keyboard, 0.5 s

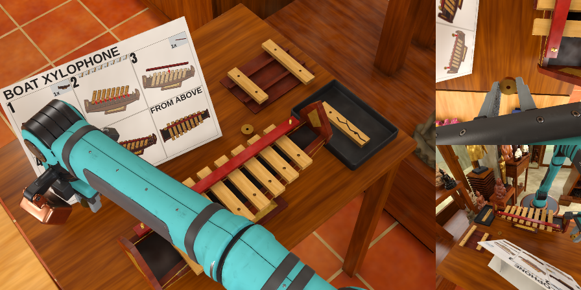R -299 962 542, -1 100 1, 81 1 -58, 27. Camera 1140, -4 82 57, 100 5 0

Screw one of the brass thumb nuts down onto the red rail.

> d68 s21 q48 l1 x5
